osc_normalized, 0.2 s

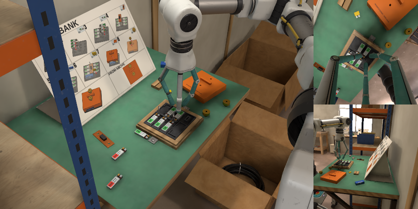R 435 -232 926, 0 0 -100, -100 2 0, 26, tips 0 -20 199, 17 9 199, -17 10 200. Camera 94 429 1582, 40 -63 -66, -85 -53 -1

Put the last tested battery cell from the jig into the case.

[0.036, 0.063, 0.003, 0.001, 0.001, 0.227, 0.70, 0.000, 0.000, 0.000, 0.000, 0.000, 0.000, 0.000, 0.000, 0.000]
